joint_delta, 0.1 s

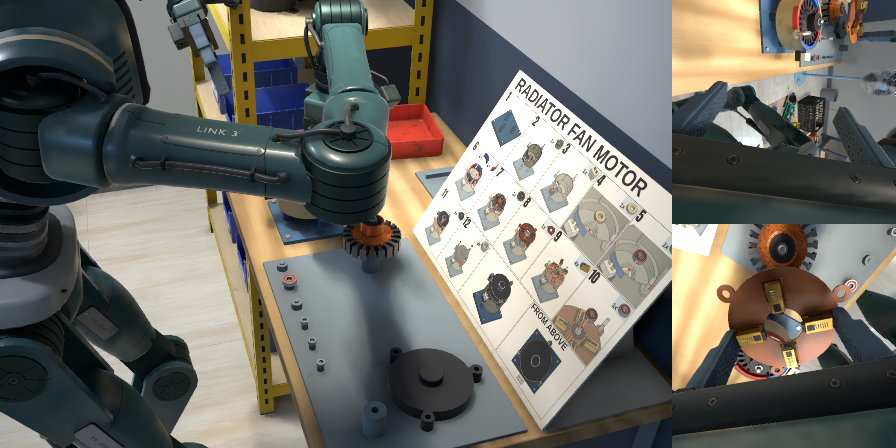R joints 85 29 -81 107 -92 98 -56, 412 -74 162, 0 0 -100, -72 -70 0, 95. L joints 128 113 -130 134 -59 64 -172, 289 247 178, 19 -79 -59, -24 -62 75, 110. Torso joints 426. Base. Camera 139 -965 711, 24 78 -57, 96 -29 1

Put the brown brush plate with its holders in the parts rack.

R496548504517501500470494 L500500500500500500501500 B500500500
